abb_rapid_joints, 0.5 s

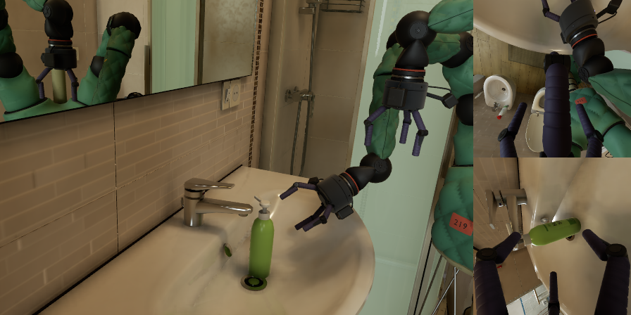R joints -3 26 53 83 -156 47 30, 658 -135 908, 86 -9 -50, -48 -45 -75, 102. L joints -29 27 12 89 -20 64 39, 495 -19 1111, 0 0 -100, 0 -100 0, 102. Torso joints 255. Camera 1144 614 1327, -38 -88 -30, -92 38 6
T_ROB_R: MoveAbsJ [-2.5,25.6,53.0,83.2,-156.4,46.9,29.7], vmax, fine, tool0;
T_ROB_R: g_MoveTo 101.9;
T_ROB_L: MoveAbsJ [-28.8,26.5,11.5,89.5,-19.7,63.8,39.3], vmax, fine, tool0;
T_ROB_L: g_MoveTo 102.0;
Set_torso [255.0];

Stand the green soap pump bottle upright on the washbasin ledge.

T_ROB_R: MoveAbsJ [0.4,41.4,46.9,67.2,-157.8,40.9,27.5], vmax, fine, tool0;
